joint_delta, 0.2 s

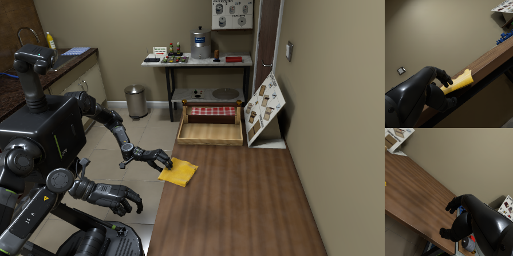R joints 26 67 -7 144 46 -79 48, 415 -272 183, 34 3 -94, 94 8 34, 47, tips 15 15 125, 24 78 126, 7 78 126, -10 40 66, -21 39 59. L joints 10 47 -51 123 -60 -42 94, 442 130 1, 76 -21 -62, -59 17 -79, 33, tips 15 -23 125, 24 -71 125, 7 -71 125, -10 -40 66, -22 -39 60. Torso joints 250. Base. Camera 695 -802 833, -11 84 -54, 99 10 -4

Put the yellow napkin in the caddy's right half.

Rt500500500i500500500r500501500l500500500 L540512484525636476408502t500501500i500499500m500500500r500500500l500500501 B500500500
